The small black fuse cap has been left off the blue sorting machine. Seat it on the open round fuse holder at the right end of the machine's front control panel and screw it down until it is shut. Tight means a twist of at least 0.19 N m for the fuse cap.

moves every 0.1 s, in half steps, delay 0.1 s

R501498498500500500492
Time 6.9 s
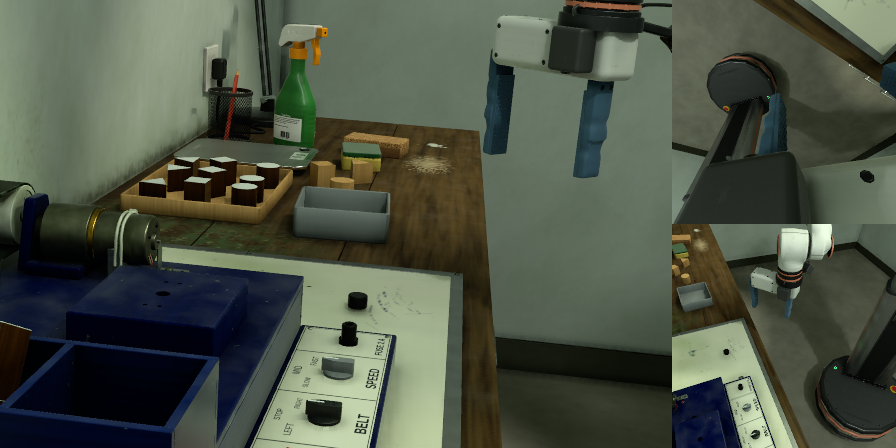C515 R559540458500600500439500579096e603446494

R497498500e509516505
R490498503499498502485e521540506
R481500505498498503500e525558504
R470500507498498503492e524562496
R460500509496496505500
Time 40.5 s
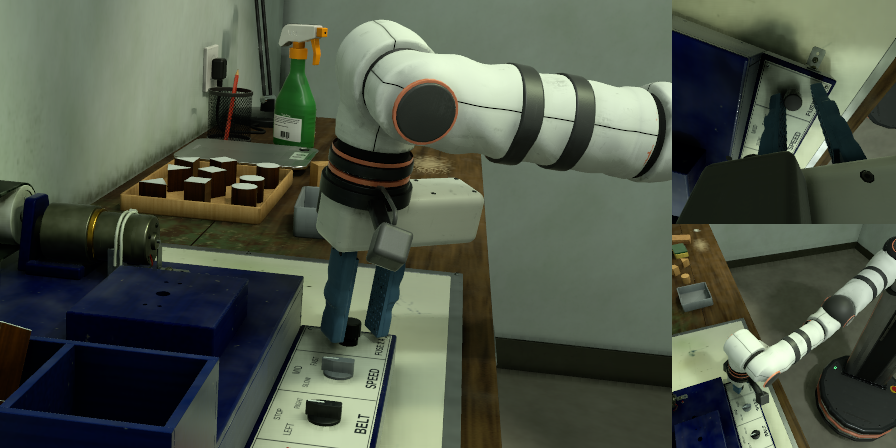C515 R508571435490599514588502548030e581520430

R501490498
R501486498500500503500
R501480498501500506500
R503476500499500507500
R504470501499500507500
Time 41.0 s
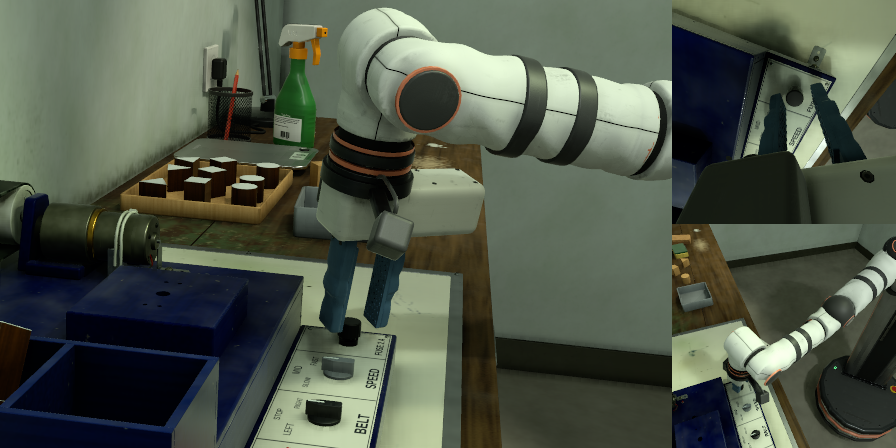C515 R508568434488598514588503548030e581521430

R506468505499500507500
R508466506500500510500
R512466507499500512510
R517470511499500512500
R519474515499500512525
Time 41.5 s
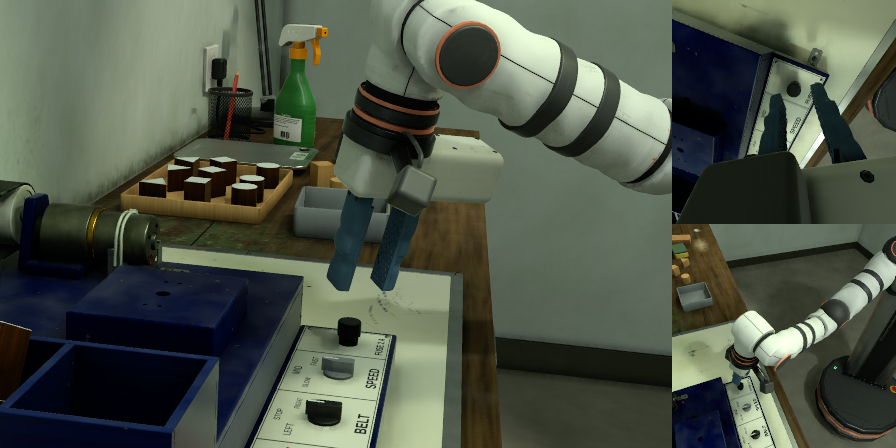C515 R509559436480597514587512548030e583529435

R519478517499500512500
R524482518500500513515
R524486518500500513500
R524490518500500510515
R522494517498500509500
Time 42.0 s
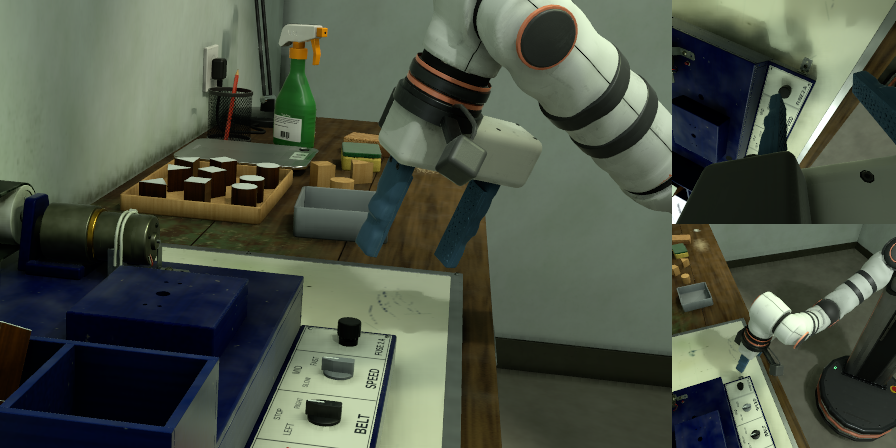C515 R514554440468594513585522548070e588539447

R519496515499500507512
R513498510499500504500
R509498505
R506500502500498500500
hold
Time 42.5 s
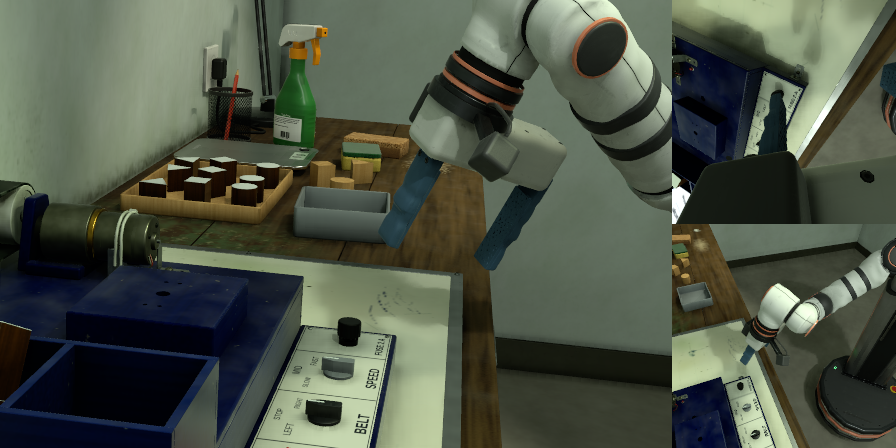C515 R518553443462592513583528548096e591541457

R501498498500500500500
R501498498
hold
hold
hold
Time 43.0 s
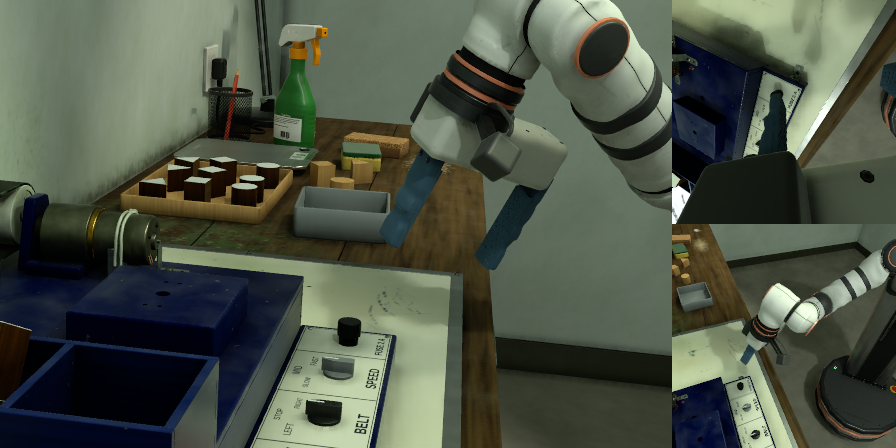C515 R519553443462592512583528548096e591541457

hold
hold
hold
hold
hold
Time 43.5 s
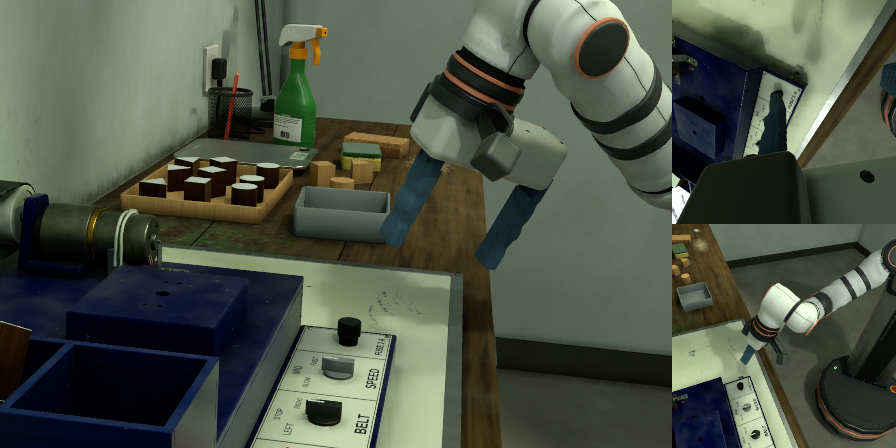C515 R518553444462592513583528548096e591541457

done
